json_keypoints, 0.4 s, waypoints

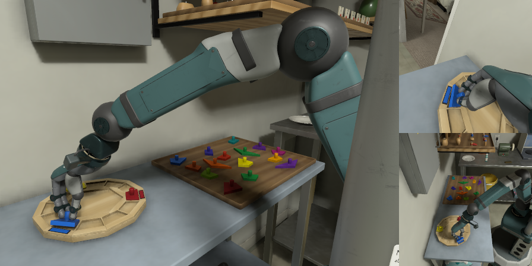R 321 530 43, -13 7 -99, 64 77 -3, 6, tips 15 35 124, 24 57 125, 7 55 125. Base. Camera -216 356 367, 94 -20 -28, -20 -98 1
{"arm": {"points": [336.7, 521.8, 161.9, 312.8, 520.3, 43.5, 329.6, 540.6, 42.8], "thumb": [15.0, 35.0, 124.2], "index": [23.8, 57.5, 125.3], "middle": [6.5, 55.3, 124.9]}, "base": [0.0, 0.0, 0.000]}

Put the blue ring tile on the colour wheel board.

{"arm": {"points": [337.6, 521.9, 159.5, 311.2, 517.4, 41.3, 332.9, 543.5, 40.3], "thumb": [15.1, 30.4, 124.6], "index": [23.9, 61.8, 125.5], "middle": [6.5, 60.4, 124.8]}}
